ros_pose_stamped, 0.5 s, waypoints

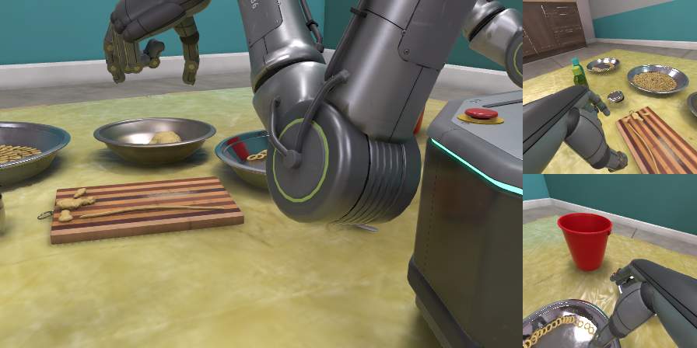R 689 -233 282, 40 13 -91, 10 -99 -10, 114, tips 18 -13 147, 25 124 148, 5 125 149, -15 125 145, -33 123 122. L 564 371 279, 42 -17 -89, -42 -91 -3, 54, tips 18 -4 148, 18 -101 148, 7 -52 88, -12 -48 79, -26 -46 71. Camera -161 684 386, 78 -54 -31, -57 -82 1
right_pose: {position: {x: 0.6888, y: -0.2333, z: 0.2824}, orientation: {x: -0.975, y: -0.040, z: -0.208, w: 0.059}}
right_gripper: {position: 0.1142}
right_thumb: {thumb_x: 0.0178, thumb_y: -0.0126, thumb_z: 0.1470}
right_index: {index_x: 0.0251, index_y: 0.1241, index_z: 0.1484}
right_middle: {middle_x: 0.0047, middle_y: 0.1247, middle_z: 0.1491}
right_ring: {ring_x: -0.0149, ring_y: 0.1251, ring_z: 0.1447}
right_little: {little_x: -0.0334, little_y: 0.1230, little_z: 0.1224}
left_pose: {position: {x: 0.5644, y: 0.3706, z: 0.2786}, orientation: {x: 0.950, y: -0.212, z: 0.227, w: 0.037}}
left_gripper: {position: 0.0544}
left_thumb: {thumb_x: 0.0182, thumb_y: -0.0040, thumb_z: 0.1482}
left_index: {index_x: 0.0181, index_y: -0.1005, index_z: 0.1483}
left_middle: {middle_x: 0.0071, middle_y: -0.0517, middle_z: 0.0884}
left_ring: {ring_x: -0.0118, ring_y: -0.0479, ring_z: 0.0790}
left_little: {little_x: -0.0256, little_y: -0.0462, little_z: 0.0711}

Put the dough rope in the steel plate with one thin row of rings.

right_pose: {position: {x: 0.6735, y: -0.2811, z: 0.2823}, orientation: {x: -0.976, y: -0.040, z: -0.207, w: 0.059}}
left_pose: {position: {x: 0.6125, y: 0.3481, z: 0.2333}, orientation: {x: 0.883, y: -0.404, z: 0.227, w: 0.072}}
left_gripper: {position: 0.0266}
left_thumb: {thumb_x: 0.0193, thumb_y: -0.0232, thumb_z: 0.1279}
left_index: {index_x: 0.0200, index_y: -0.0805, index_z: 0.1297}
left_middle: {middle_x: 0.0071, middle_y: -0.0516, middle_z: 0.0891}
left_ring: {ring_x: -0.0119, ring_y: -0.0482, ring_z: 0.0789}
left_little: {little_x: -0.0253, little_y: -0.0462, little_z: 0.0711}
